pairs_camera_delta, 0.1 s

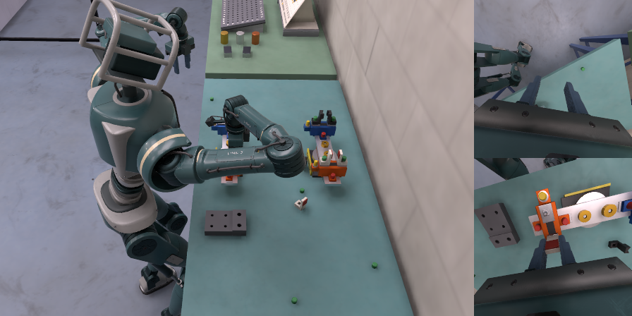R -7 -8 1370, -2 71 70, 0 -70 71, 23. L -219 -361 1607, -1 71 70, 68 -51 52, 47. Base. Camera 1110, 2 -71 -70

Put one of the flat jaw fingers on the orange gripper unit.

R: position x=+0 y=+1 z=+1 rotation rx=+0.0 ry=-0.3 rz=+0.3 grip=+15 | L: position x=+0 y=+0 z=+0 | base forward=+0 left=+0 turn_left=+0.0
